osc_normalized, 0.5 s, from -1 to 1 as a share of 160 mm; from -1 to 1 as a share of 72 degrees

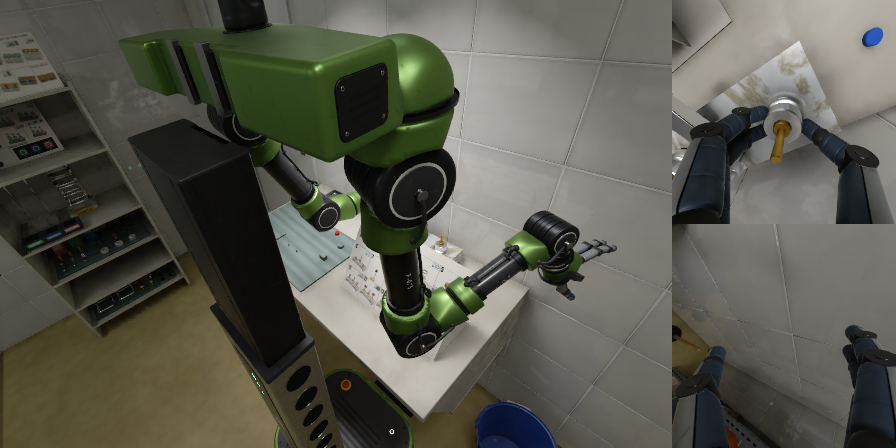R 539 -436 294, 78 -37 -50, 51 -9 86, 126, tips 0 -75 146, 12 74 147, -12 74 147. L 601 198 102, -6 -7 -100, 60 79 -10, 33, tips 0 25 144, 12 -25 146, -12 -24 146. Base. Camera -224 -472 939, 48 63 -61, 73 -67 -12

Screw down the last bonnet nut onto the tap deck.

[0.000, 0.000, 0.000, 0.000, 0.000, 0.000, -1.00, 0.000, 0.000, 0.000, 0.000, 0.000, 0.000, 0.000, 0.000, 0.000, 0.005, -0.001, 0.000, 0.005, -0.003, -0.327, 0.71, 0.000, 0.000, 0.000, 0.000, 0.000, 0.000, 0.000, 0.000, 0.000, 0.000, 0.000, 0.000]
